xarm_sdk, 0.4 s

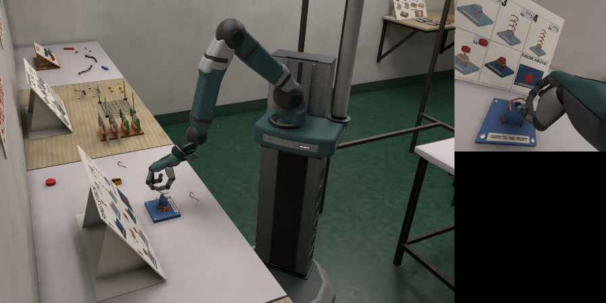R 478 -309 71, 35 6 -94, 49 -87 12, 0, tips 18 39 106, 20 52 108, 6 45 63. Base. Camera 1541 435 916, -80 -37 -47, -42 91 2
arm.set_servo_cartesian([478.0, -309.0, 70.9, 172.5, -19.3, 31.8])
arm.set_gripper_position(0)
arm.move_thumb(18.2, 39.3, 105.9)
arm.move_index(20.4, 51.7, 107.7)
arm.move_middle(6.3, 45.0, 63.1)
base.move(0.0, 0.0, 0.0)

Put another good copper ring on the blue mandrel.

arm.set_servo_cartesian([477.3, -307.6, 58.7, 178.1, -22.3, 25.0])
arm.move_thumb(19.1, 48.6, 100.6)
arm.move_index(20.9, 42.2, 101.4)
